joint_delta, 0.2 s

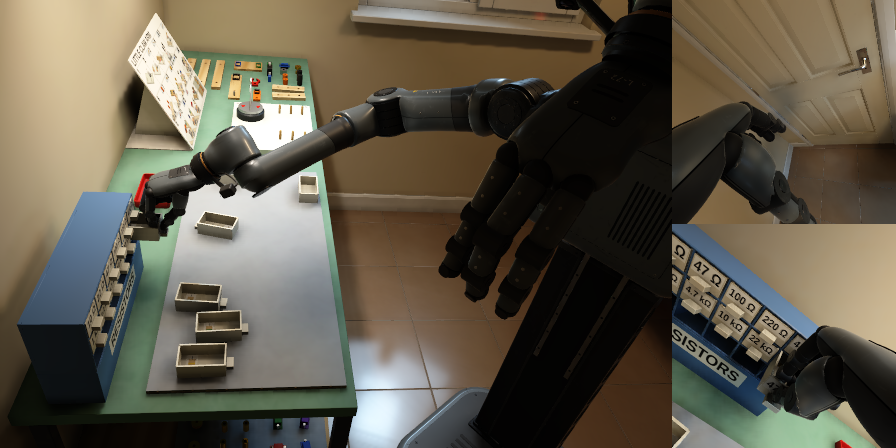R joints 4 68 -11 85 30 -42 54, 592 -622 149, 22 -11 -97, 82 -52 25, 0, tips 16 40 123, 24 54 125, 6 53 124, -13 42 57. L joints 106 52 -58 91 80 -98 61, 604 60 580, 0 0 -100, -100 0 0, 96, tips 17 13 122, 29 -106 123, 6 -107 125, -18 -107 121. Torso joints 701. Camera 923 182 812, -57 -55 -61, -75 65 11

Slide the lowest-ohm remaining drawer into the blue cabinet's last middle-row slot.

R498506495501491509513501t506533483i498480490m500484490r500499500 L501500501499501499499500
